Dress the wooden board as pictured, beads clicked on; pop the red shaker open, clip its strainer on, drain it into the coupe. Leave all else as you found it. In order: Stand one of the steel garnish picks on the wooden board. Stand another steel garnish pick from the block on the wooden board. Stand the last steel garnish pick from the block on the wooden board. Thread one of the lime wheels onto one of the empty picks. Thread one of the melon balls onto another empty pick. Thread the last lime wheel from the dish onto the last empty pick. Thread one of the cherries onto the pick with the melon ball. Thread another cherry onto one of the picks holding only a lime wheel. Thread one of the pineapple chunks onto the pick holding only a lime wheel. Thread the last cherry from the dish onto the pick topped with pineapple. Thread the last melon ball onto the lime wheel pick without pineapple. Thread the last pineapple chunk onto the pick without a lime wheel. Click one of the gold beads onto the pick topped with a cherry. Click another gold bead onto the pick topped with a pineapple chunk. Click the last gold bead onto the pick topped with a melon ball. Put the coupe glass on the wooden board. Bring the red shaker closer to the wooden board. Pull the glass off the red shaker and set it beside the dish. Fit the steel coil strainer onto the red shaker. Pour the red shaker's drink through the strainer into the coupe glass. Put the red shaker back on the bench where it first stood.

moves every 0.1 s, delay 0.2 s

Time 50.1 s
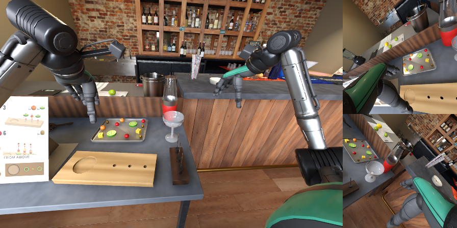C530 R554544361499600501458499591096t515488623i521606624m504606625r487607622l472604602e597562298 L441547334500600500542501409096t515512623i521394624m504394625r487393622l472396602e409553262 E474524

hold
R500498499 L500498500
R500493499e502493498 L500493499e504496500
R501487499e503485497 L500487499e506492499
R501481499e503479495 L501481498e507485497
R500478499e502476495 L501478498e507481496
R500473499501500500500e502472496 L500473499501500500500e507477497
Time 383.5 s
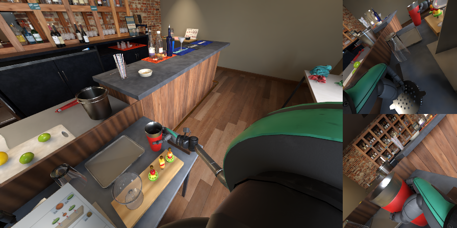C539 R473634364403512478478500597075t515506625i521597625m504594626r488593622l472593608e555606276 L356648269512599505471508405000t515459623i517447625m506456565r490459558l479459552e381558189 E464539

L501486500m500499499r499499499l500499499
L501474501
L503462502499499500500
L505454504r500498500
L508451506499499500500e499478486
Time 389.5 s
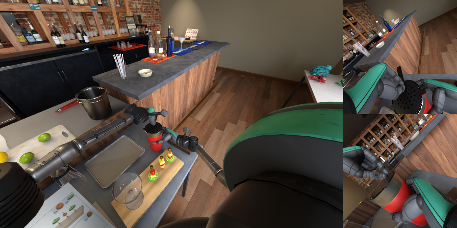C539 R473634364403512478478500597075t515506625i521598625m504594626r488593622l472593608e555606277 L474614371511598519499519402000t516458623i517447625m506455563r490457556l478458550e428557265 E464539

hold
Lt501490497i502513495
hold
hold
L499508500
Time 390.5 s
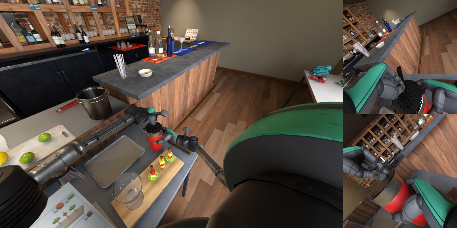C539 R473634364403512478478500597075t515506625i520598625m504594626r488594622l472593608e555606277 L474614372511598519499519402000t516457623i516446625m506455563r490457556l478458550e428558265 E464539

L499501500t501498499i501505498m500500501r500501500l501501501
Li501504499r500501501l501501502
Lt500499500m500501502r500501502
Li500503499m500501503r500501502l500501502
L500499500t500499500r500501502l500501502
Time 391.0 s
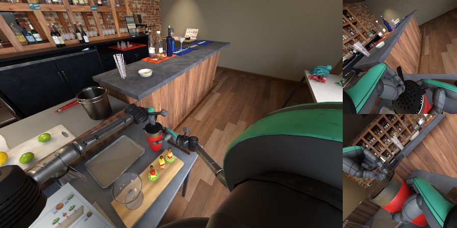C539 R473634364403512478478500597075t515506625i521598625m504594626r488594622l472593608e555606277 L474614371511598518499519402000t517459623i517446625m506455564r490457556l479459551e428558265 E464539

L500497500m500500502r500501502
Lm500500502l501500502
L500498500501500500500r500500501
Li500502499
Lr500500501
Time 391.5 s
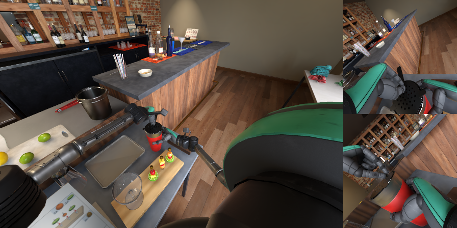C539 R473634364403512478478500597075t515506625i521598625m504594626r488594622l472593608e555606276 L474614371511598518499518402000t516460624i516446625m506456567r490459560l479460554e428558265 E464539

L500499500
Lm500500501e502507498
Le505516496
Li500501500e508520495
Le509520494
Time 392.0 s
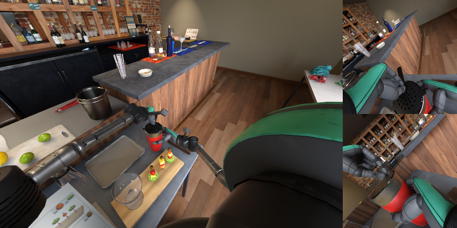C539 R473634364403512478478500597075t515506625i521598625m504594626r488594622l472593608e555606276 L474613371511598519499519402000t516461624i516447625m506456568r490459561l479460555e428559264 E464539

Le510519494
Le510516495
L500500500
hold
hold
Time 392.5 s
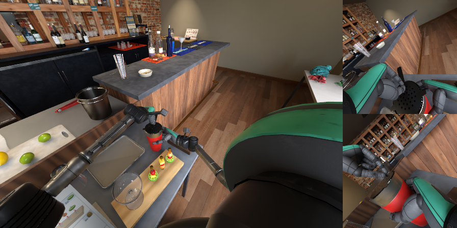C539 R473635364403512478478500597075t515506625i521598625m504594626r488594622l472593608e555606276 L474613371511598519499519402000t516460624i516447625m506456569r490459561l479460555e432569261 E464539

Lt500499500
Lt500499500i500501500
Lt500501500i500499500
Lt500502500i500498500
Lt500503500i500497500
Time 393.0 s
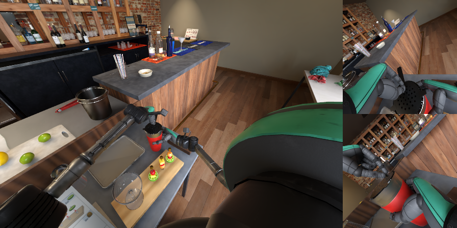C539 R473635364403512478478500597075t515506625i521598625m504594626r488594622l472593608e555606277 L474613371510598519499519402000t516461624i516447625m506456569r490459561l479460555e433570261 E464539

Lt500503500i499496500
Lt500508500i499491500m500500502r500500502l500500501
Lt500510500i499489500r500501503l500500502
Lt499508500m500500502r500501503
Lm500500502r500500502l500500502
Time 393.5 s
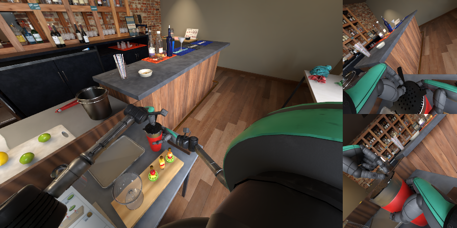C539 R473635364403512478478500597075t515506625i521598625m504594626r488594622l472593608e555606276 L474614371510598519499519402001t516465624i516442625m506456570r490459561l479460555e433570261 E464539

Lt499502500r500500502
Lm500500502
L500495500t500502501l500501501
L500485499e493491503
L498475497m500501501e485484504
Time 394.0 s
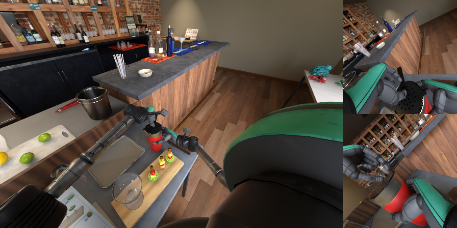C539 R473635364403512478478500597075t515506625i521598625m504594626r488594622l472593608e555606276 L474613371510598519499519402013t515473624i515433625m507456573r490460565l479460558e433570261 E464539

L493469492499499501500l500500501e477478503
R500495500 L488465484498498501500t500499499e469472500
R500486500 L482462476497497502500e462466495
R499477499501499500500 L477460470496497502500e462469490
R497474498503497501500t504536495r500494501 L475461467496497502500e465478485
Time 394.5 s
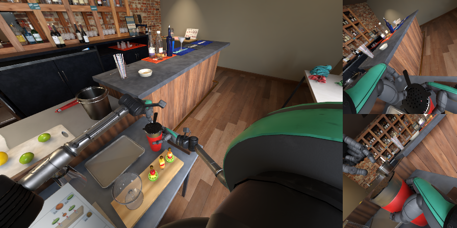C539 R473634364403512478478500597075t514506625i521598625m504594626r488594622l472593608e556606276 L471600368509598519501519402014t515474625i515433625m507457574r490460566l478461559e423560262 E464539

R494473496506494502500 L474461466496497501500e469482484
R490475493509491503500 L473463466496498502500
R486477490511488503500t503536494r500495500 L472465465497499502500
R483480488512486503500 L471467464498499502500e474493477
R482482486512485503500 L470468463498500502500
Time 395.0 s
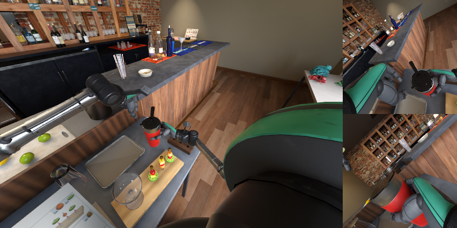C539 R470622362405512471470492595075t515506625i520598625m504594626r488593623l472593608e558605278 L458580352505599514506514401013t515474624i515433625m507457574r490460566l478461560e404548254 E464539

R481483485512484503500 L470470462499500502500
R482484485511484503500 L469471461500501503500
R483485485511484503500 L468473461501501503500
R483486484511484503500 L468474460501501502500
R482487483511484503500 L467476460501502502500e479491457
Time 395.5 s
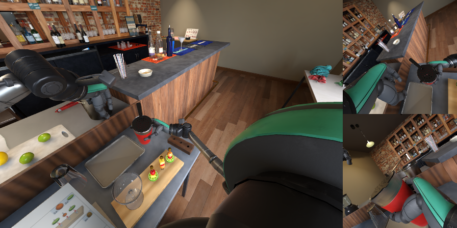C539 R460612353417517447444469577075t515506625i520598625m504594626r487593622l472593608e551603288 L440562330500599514506514401013t515474624i515433625m507457574r490460566l478461560e388544235 E464539

R481489481510484503500 L467477460502502503500e481489453
R479491478510484503500 L467477459503502503500e485492451
R478494474511484503500 L467477458503502502500
R477497469511484503500 L467478458502502502500
R476501465511484503500 L467479458502501502500
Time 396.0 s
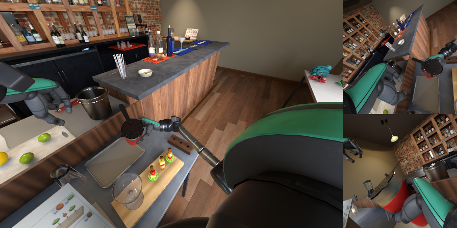C539 R451608343433524430428454552075t515506625i520598625m504594626r487593622l472593608e544601295 L424551312496598518503518402013t515474624i515433625m507457574r490460566l478461560e379541216 E464539

R476505461511485503500 L467479458503500502500
R477509459511486503500t501536494 L467479458503499502500
R479511459510487503500e488499501 L467479458502499503500
R485510465509488503500e494497505 L468480458502498503500
R494509475506491502500e497498503 L469480458502497502500
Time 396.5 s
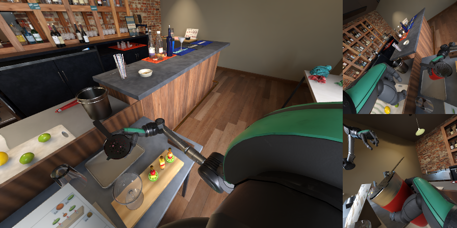C539 R439611324453537420421443520075t515506625i520598625m504594626r487593622l472593608e534600297 L407540290493597524501524403013t515474624i515433625m507457574r490460566l478461560e378537186 E464539

R499505486504495501500e499500500 L470479458501495502500
R501501494e500501499 L470479458501494503500
L471480458501493503500
R500498500500500501500 L471481457501492503500e528493466
R500499501 L471481457500491503500
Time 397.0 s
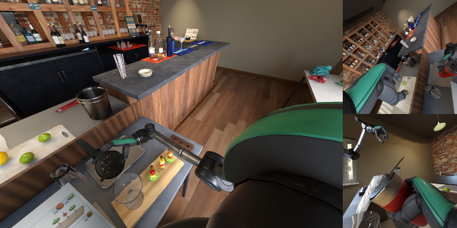C539 R435615312464544418421439503075t515506625i520598625m504594626r487593622l472593608e532599298 L389529268486595527507528404013t515474624i515433625m507457574r490460566l478461560e389530159 E464539

L470482457500491502500
L471484458500490503500
L473485459500490503500
L477489465499491503500
Rt500536494r501495500 L483495474499493502500
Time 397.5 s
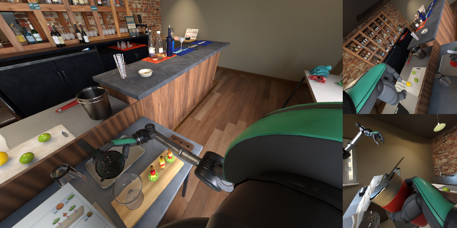C539 R435615312463543418421439503075t515506625i520598625m504594626r487593622l472593608e532599298 L372519245477594525521530407013t515474624i515433625m507457574r490460566l478461560e404528143 E464539

L490499485500495502500
L495500494
hold
hold
L501500500
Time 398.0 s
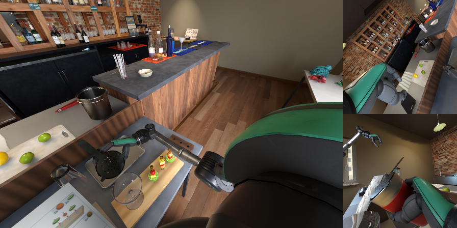C539 R435615312463543418421439503075t515506625i520598625m504594626r488593622l472593608e532599298 L364517233471593522530531410013t515474624i515433625m507457574r490460566l478461560e410528138 E464539

hold
hold
hold
hold
hold
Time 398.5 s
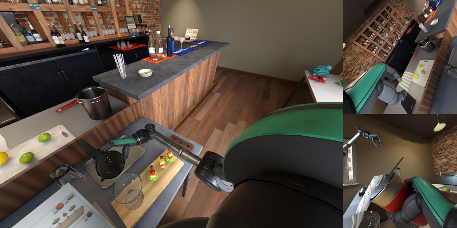C539 R435615312463543418421439503075t515506625i520598625m504594626r488593622l472593608e532599298 L364517233470593522530531410013t515474624i515433625m507457574r490460566l478461560e410528138 E464539

hold
hold
hold
hold
hold
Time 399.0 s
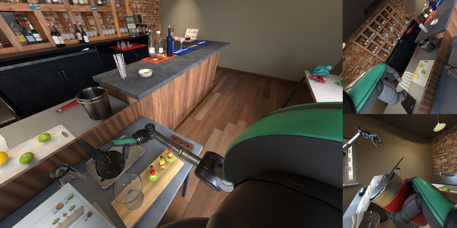C539 R435615312463543418421439503075t515506625i520598625m504594626r488593622l472593608e532599298 L364517233470593522530531410013t515474624i515433625m507457574r490460566l478461560e410528138 E464539

hold
hold
hold
hold
hold
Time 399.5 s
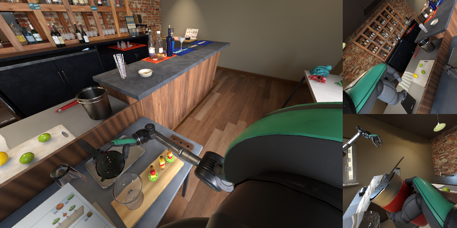C539 R435615312463543418421439503075t515506625i520598625m504594626r488593622l472593608e532599298 L364517233470593522530531410013t515474624i515433625m507457574r490460566l478461560e410528138 E464539

hold
hold
hold
hold
hold
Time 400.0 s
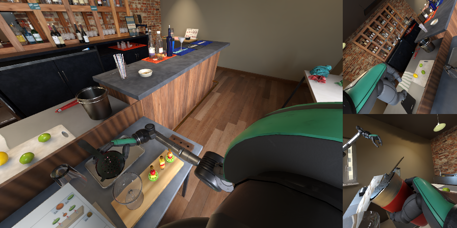C539 R435615312463543418421439503075t515506625i520598625m504594626r488593622l472593608e532599298 L364517233470593522530531410013t515474624i515433625m507457574r490460566l478461560e410528138 E464539

hold
hold
hold
hold
hold
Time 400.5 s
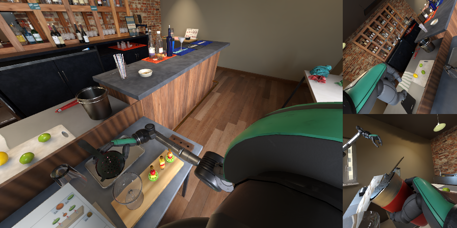C539 R435615312463543418421439503075t515506625i520598625m504594626r488593622l472593608e532599298 L364517233470593522530531410013t515474624i515433625m507457574r490460566l478461560e410528138 E464539

hold
hold
hold
hold
hold
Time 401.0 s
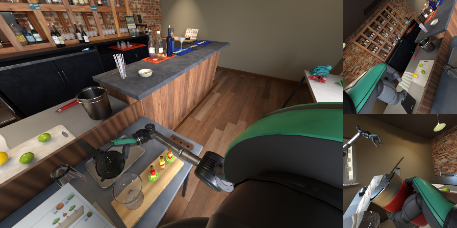C539 R435615312463543418421439503075t515506625i520598625m504594626r488593622l472593608e532599298 L364517233470593522530531410013t515473624i515433625m507457574r490460566l478461560e410528138 E464539

hold
hold
hold
hold
hold
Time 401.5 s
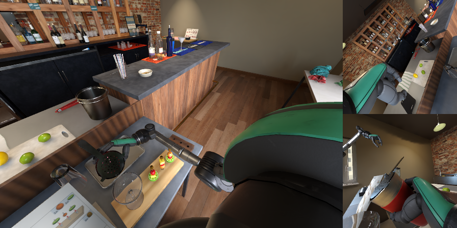C539 R435615312463543418421439503075t515506625i520598625m504594626r488593622l472593608e532599298 L364517233470593522530531410013t515474624i515433625m507457574r490460566l478461560e410528138 E464539

hold
R501497499503500503500
R503496498506500506500
R504495497508500509500
R504494497508500510500
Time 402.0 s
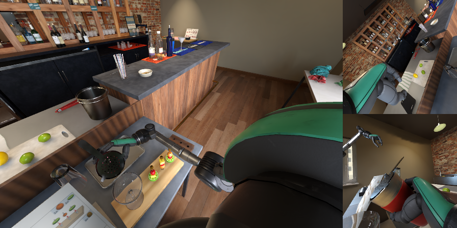C539 R435615312463544418422438502075t515506625i520598625m504594626r488593622l472593608e532599298 L364517233470593522530531410013t515474624i515433625m507457574r490460566l478461560e410528138 E464539

R504493497508500510500
R504493497508500510500
R504494497508500509500
R504495497507500508500
R503496498506500507500
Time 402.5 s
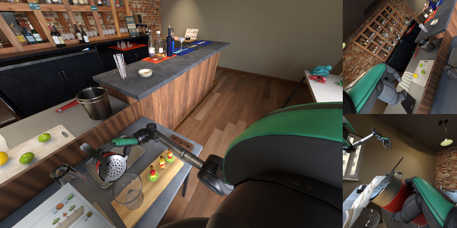C539 R437612311455549425433426492075t515506625i520598625m504594626r488593622l472593608e534601295 L364517233470593522530531410013t515473624i515433625m507457574r490460566l478461560e410528138 E464539

R502496498505499506500
R502496498504499505500
R502496498503500504500
R502497499503500504500
R502497499504500504500t503538493i500479501m500486498r500497500l501496501
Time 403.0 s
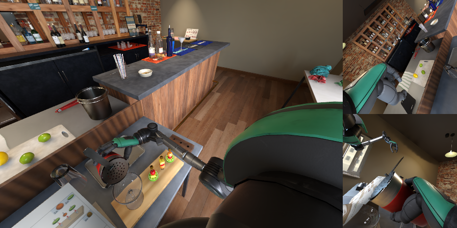C539 R438611310449551430443420483075t515506625i520598625m504594626r488593622l472593608e535602294 L364517233470593522530531410013t515474624i515433625m507457574r490460566l478461560e410528138 E464539

R502496499504500504500
R502497499503500504500
R501497499503500504500
R501497499503500504500i500481501m501487499r500496500l500498501
R502497499503500504500
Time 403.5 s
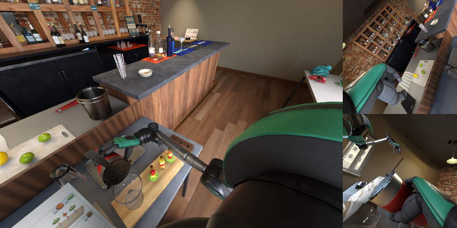C539 R439610309445551434449417478074t516505624i520594625m504592625r488592622l473590609e536602293 L364517233470593522530531410013t515474624i515433625m507457574r490460566l478461560e410528138 E464539

R502497499503500503500
R501497499503500503500
R501497499503500503500
R502497498503500503500
R502497499503500503500
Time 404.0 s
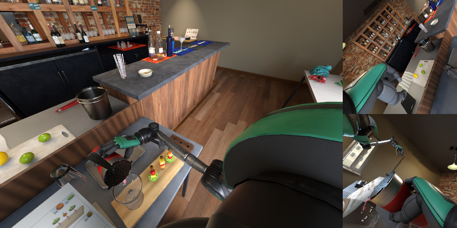C539 R439609309442551436454415474074t517504624i520594625m504592625r488592622l472589609e537603292 L364517233470593522530531410013t515474624i515433625m507457574r490460566l478461560e410528138 E464539

R502497499503500503500
R501496499503500504500
R501497499503500504500
R502497499502500503500
R502497499502500503500
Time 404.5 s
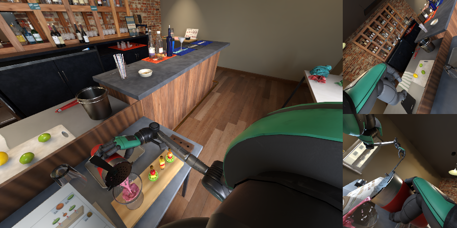C539 R440608308439551439459414470074t517504624i520594625m504592625r488591622l472589609e537603291 L364517233470593522530531410013t515474624i515433625m507457574r490460566l478461560e410528138 E464539

R502497499503500503500
R502497498503500503500
R502497498503500503500
R502497499503500503500e504500501
R502497499503500503500
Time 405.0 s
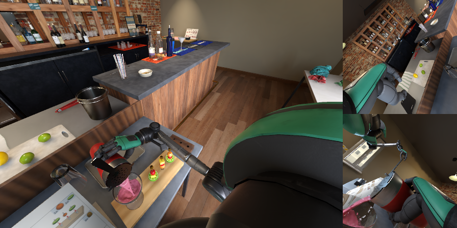C539 R440606308436550442463414466074t517504624i520594625m504592625r488591622l472589609e538603290 L364517233470593522530531410013t515474624i515433625m507457574r490460566l478461560e410528138 E464539

R502497498503499504500
R502497498503499504500
R502497499503500504500
R503497498503500504500
R503496498503500504500
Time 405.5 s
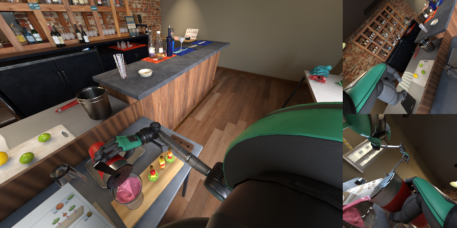C539 R441605307433549444470414460074t517504624i520594625m504592625r488591622l472589609e539604290 L364517233470593522530531410013t515474624i515433625m507457574r490460566l478461560e410528138 E464539

R502496498503500504500
R502497498503500504500
R503497498503500503500
R503497498504500503500
R503496497504500504500
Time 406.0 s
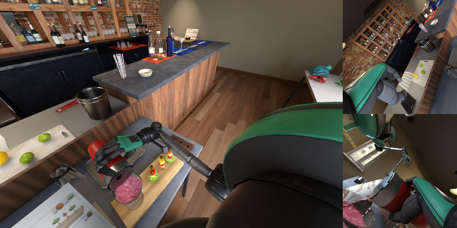C539 R442604306429547447476414455074t517504624i520594625m504592625r488591622l472589609e540604288 L364517233470593522530531410013t515474624i515433625m507457574r490460566l478461560e410528138 E464539

R504496497504500505500
R504497497505500506500
R504497497505500506500
R504496497505500506500
R504496496505500506500
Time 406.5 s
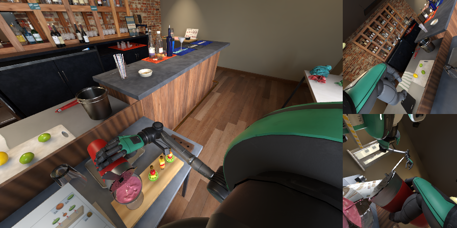C539 R444603305426546451482416449074t517504624i520594625m504592625r488591622l472589609e541605287 L364517233470593522530531410013t515474624i515433625m507457574r490460566l478461560e410528138 E464539

R504496496505499506500
R505496496505499506500
R505496497505500506500
R504497497505500506500
R503497497504500505500
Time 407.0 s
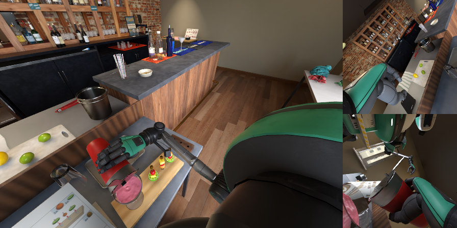C539 R446601303421541455493420440074t517504624i520594625m504592625r488591622l472589609e543605285 L364517233470593522530531410013t515474624i515433625m507457574r490460566l478461560e410528138 E464539

R502498498502500503500
hold
R500499500
hold
hold
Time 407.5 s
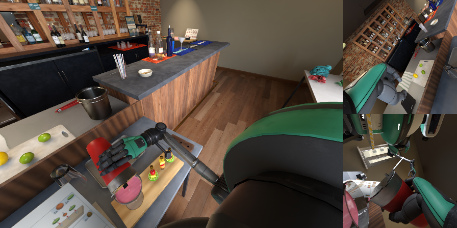C539 R447600302418538457497423437074t517504624i520594625m504592625r488591622l472589609e544606284 L364517233470593522530531410013t515474624i515433625m507457574r490460566l478461560e410528138 E464539

hold
hold
hold
hold
hold
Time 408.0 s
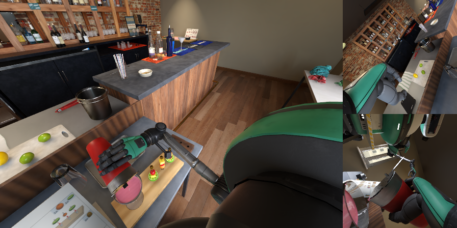C539 R447600302418538457497423437074t517504624i520594625m504592625r488591622l472589609e544606284 L364517233470593522530531410013t515473624i515433625m507457574r490460566l478461560e410528138 E464539

hold
hold
hold
hold
hold
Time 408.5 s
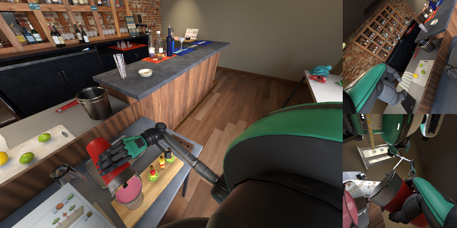C539 R447600302418538457497423437074t517504624i520594625m504592625r488591622l472589609e544606284 L364517233470593522530531410013t515474624i515433625m507457574r490460566l478461560e410528138 E464539

hold
hold
hold
hold
hold
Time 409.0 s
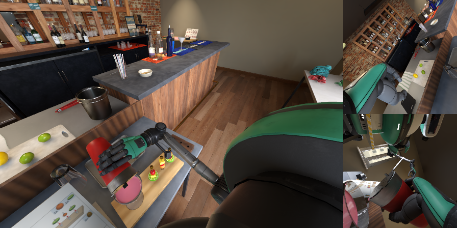C539 R447600302418538457497423437074t517504624i520594625m504592625r488591622l472589609e544606284 L364517233470593522530531410013t515474624i515433625m507457574r490460566l478461560e410528138 E464539

hold
hold
hold
hold
hold
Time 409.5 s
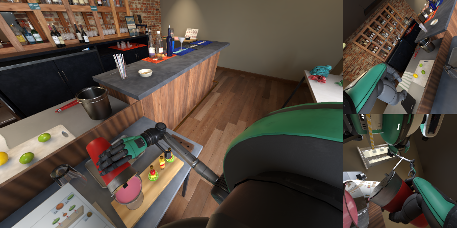C539 R447600302418538457497423437074t517504624i520594625m504592625r488591622l472589609e544606284 L364517233470593522530531410013t515474624i515433625m507457574r490460566l478461560e410528138 E464539

hold
hold
hold
R499500502498500497500
R497502504496500494500
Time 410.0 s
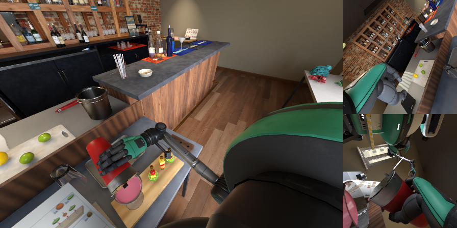C539 R447600302418538457497423437074t517504624i520594625m504592625r488591622l472589609e544606284 L364517233470593522530531410013t515474624i515433625m507457574r490460566l478461560e410528138 E464539

R494504506493500491500
R492505507490500488500
R491506508488500486500
R491507507488500486500
R492507507488501486500
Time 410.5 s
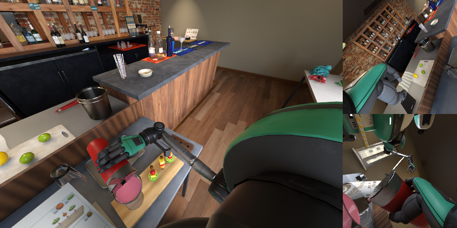C539 R444602304424544453487418445074t517504624i520594625m504592625r488591622l472589609e542605286 L364517233470593522530531410013t515474624i515433625m507457574r490460566l478461560e410528138 E464539

R493507507488501485500
R494507506488500485500
R494507506488500486500
R494507506489500486500
R495507505489500486500
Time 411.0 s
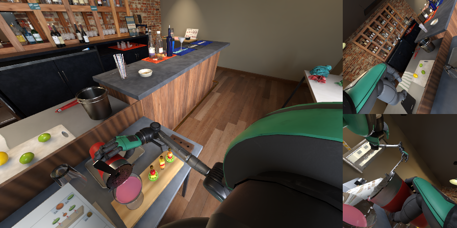C539 R440606308436550441464414465074t517504624i520594625m504592625r488591622l472589609e538603290 L364517233470593522530531410013t515474624i515433625m507457574r490460566l478461560e410528138 E464539

R495506504488501486500
R496507504488501486500
R496506504489500487500
R496505504490500488500t499540493r500496500l500499500e498495508
R496505503492500489500
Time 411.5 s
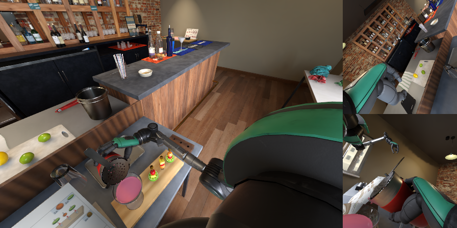C539 R438611310449550430442420484074t517504624i520594625m504592625r488591622l472589609e535602293 L364517233470593522530531410013t515474624i515433625m507457574r490460566l478461560e410528138 E464539

R497504504493500491500
R498503503494500493500
R497502503494501493500
R497501503495501493500
R497501503495500494500
